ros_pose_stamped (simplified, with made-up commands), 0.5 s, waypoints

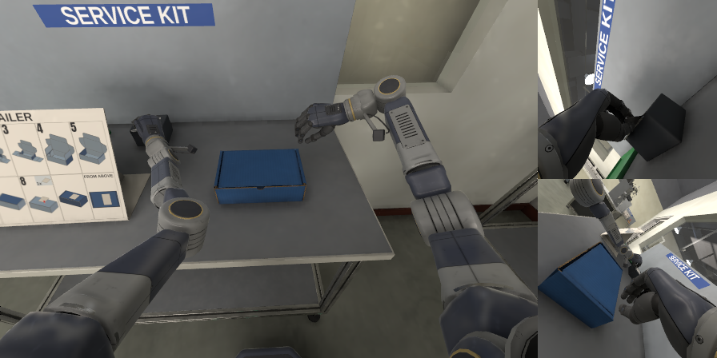R 646 -136 995, 30 37 -88, -10 93 36, 8, tips 15 35 124, 21 58 125, 4 58 125, -12 59 121, -28 61 109. L 824 402 938, 65 60 -48, -56 -5 -83, 0, tips 15 -42 124, 21 -55 125, 4 -52 125, -13 -50 121, -28 -52 109. Base. Camera 117 -4 1364, 71 -3 -71, -5 -100 0
right_pose: {position: {x: 0.6461, y: -0.1356, z: 0.9953}, orientation: {x: -0.019, y: 0.969, z: 0.189, w: 0.158}}
right_gripper: {position: 0.0082}
right_thumb: {thumb_x: 0.0146, thumb_y: 0.0350, thumb_z: 0.1243}
right_index: {index_x: 0.0209, index_y: 0.0584, index_z: 0.1255}
right_middle: {middle_x: 0.0039, middle_y: 0.0581, middle_z: 0.1254}
right_ring: {ring_x: -0.0120, ring_y: 0.0592, ring_z: 0.1213}
right_little: {little_x: -0.0278, little_y: 0.0606, little_z: 0.1095}
left_pose: {position: {x: 0.8240, y: 0.4023, z: 0.9377}, orientation: {x: -0.716, y: 0.475, z: -0.122, w: 0.497}}
left_gripper: {position: 0.0000}
left_thumb: {thumb_x: 0.0148, thumb_y: -0.0416, thumb_z: 0.1237}
left_index: {index_x: 0.0209, index_y: -0.0552, index_z: 0.1253}
left_middle: {middle_x: 0.0040, middle_y: -0.0519, middle_z: 0.1247}
left_ring: {ring_x: -0.0129, ring_y: -0.0499, ring_z: 0.1215}
left_little: {little_x: -0.0280, little_y: -0.0516, little_z: 0.1093}
base: {forward: 0.0000, left: 0.0000, turn_left: 0.000}

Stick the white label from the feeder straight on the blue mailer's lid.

right_pose: {position: {x: 0.6459, y: -0.1356, z: 0.9955}, orientation: {x: -0.019, y: 0.969, z: 0.189, w: 0.158}}
right_gripper: {position: 0.0081}
right_thumb: {thumb_x: 0.0146, thumb_y: 0.0348, thumb_z: 0.1243}
right_index: {index_x: 0.0209, index_y: 0.0581, index_z: 0.1252}
right_middle: {middle_x: 0.0039, middle_y: 0.0579, middle_z: 0.1257}
right_ring: {ring_x: -0.0121, ring_y: 0.0598, ring_z: 0.1214}
right_little: {little_x: -0.0278, little_y: 0.0613, little_z: 0.1095}
left_pose: {position: {x: 0.8259, y: 0.4031, z: 0.9509}, orientation: {x: -0.715, y: 0.475, z: -0.122, w: 0.498}}
left_thumb: {thumb_x: 0.0150, thumb_y: -0.0462, thumb_z: 0.1224}
left_index: {index_x: 0.0204, index_y: -0.0516, index_z: 0.1243}
left_middle: {middle_x: 0.0045, middle_y: -0.0504, middle_z: 0.1237}
left_ring: {ring_x: -0.0119, ring_y: -0.0480, ring_z: 0.1207}
left_little: {little_x: -0.0275, little_y: -0.0511, little_z: 0.1093}
